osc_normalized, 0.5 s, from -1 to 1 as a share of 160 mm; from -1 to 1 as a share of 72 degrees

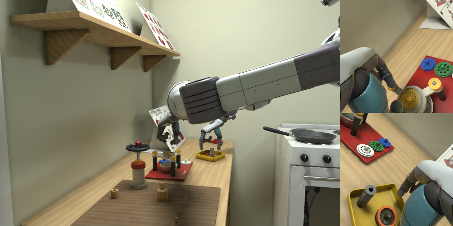R 657 -485 65, 0 0 -100, 92 40 0, 51, tips 22 9 154, 21 108 155, 9 55 93. L 773 -118 152, 1 -1 -100, -93 36 -1, 16, tips 24 -33 133, 25 -84 136, 9 -55 93. Base. Camera 282 1089 457, 37 -92 -12, -93 -37 -1

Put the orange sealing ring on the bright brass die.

[-0.001, -0.003, -0.031, 0.000, 0.000, 0.000, 0.24, -0.001, 0.012, 0.000, 0.000, -0.036, 0.000, 0.000, 0.000, 0.000, -0.171, 0.180, -0.003, -0.001, 0.001, -0.020, 0.69, 0.003, 0.006, 0.000, 0.003, -0.012, 0.001, 0.000, 0.000, 0.000, 0.000, 0.000, 0.000]
